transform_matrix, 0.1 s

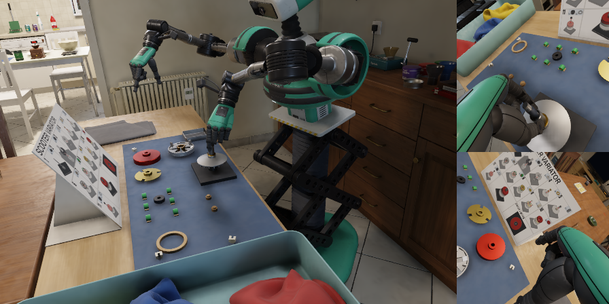R 490 -333 263, 0 0 -100, 94 35 0, 71, tips 15 -12 123, 15 105 124, 6 43 74, -10 40 66, -22 39 59. L 425 5 112, 17 -17 -97, -71 -71 0, 5, tips 16 -33 124, 16 -62 125, 7 -45 63, -10 -43 56, -22 -42 51. Base. Camera 913 922 572, -47 -78 -43, -84 54 -6
right matrix: -0.345 0.938 -0.004 0.490 0.938 0.345 0.000 -0.333 0.001 -0.004 -1.000 0.263; gripper: 0.071; thumb: 0.015 -0.012 0.123; index: 0.015 0.105 0.124; middle: 0.006 0.043 0.074; ring: -0.010 0.040 0.066; little: -0.022 0.039 0.059
left matrix: 0.685 -0.708 0.172 0.425 -0.688 -0.706 -0.167 0.005 0.240 -0.004 -0.971 0.112; gripper: 0.005; thumb: 0.016 -0.033 0.124; index: 0.016 -0.062 0.125; middle: 0.007 -0.045 0.063; ring: -0.010 -0.043 0.056; little: -0.022 -0.042 0.051
base: 0.000 0.000 0.000

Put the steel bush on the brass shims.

right matrix: -0.345 0.938 -0.004 0.489 0.938 0.345 0.000 -0.330 0.001 -0.004 -1.000 0.259; gripper: 0.057; thumb: 0.015 0.001 0.124; index: 0.015 0.097 0.125; ring: -0.010 0.040 0.065; little: -0.021 0.039 0.059
left gripper: 0.000; thumb: 0.016 -0.036 0.123; index: 0.016 -0.059 0.124; middle: 0.007 -0.045 0.062; little: -0.021 -0.042 0.051
